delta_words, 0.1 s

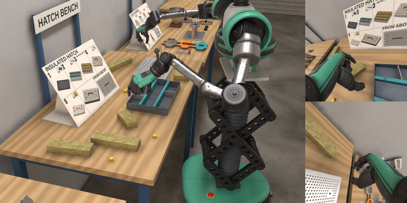R -46 694 2060, 15 93 34, -83 -7 55, 26, tips 15 26 124, 24 67 125, 7 67 125, -10 40 66, -21 39 59. L -53 705 1364, -12 97 22, 96 5 28, 48, tips 15 -4 124, 15 -90 126, 6 -43 75, -10 -40 66, -22 -39 59. Base. Camera 831, 1 48 88, 100 -1 0

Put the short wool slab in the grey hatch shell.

R right 0 close 1t500500500i500500500m500500500r500500500l500500499 L left 23 down 8 near 35 tipaway 6 ccw 7 tipleft 1 open 1t500500500i500500500m500500499r500500500l500500500
